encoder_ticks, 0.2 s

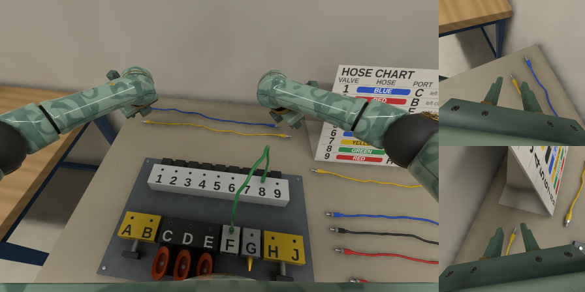R joints 71 21 -83 70 76 -118 -24, 584 -246 98, 26 -54 -80, -92 -40 -3, 36. L joints 69 29 -80 71 62 -92 -59, 632 276 100, 46 36 -81, 69 -72 7, 39. Torso joints 416. Base. Head 0 53. Camera 116 0 584, 60 0 -80, 0 -100 0
2851,2291,1103,2842,2917,707,1777,36,2836,2380,1142,2860,2751,1001,1372,39,416,0,0,2048,2047,2653

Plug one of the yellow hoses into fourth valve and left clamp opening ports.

2846,2212,1071,2732,2877,688,1806,36,2835,2310,1104,2752,2650,1045,1360,39,416,0,0,2048,2047,2653
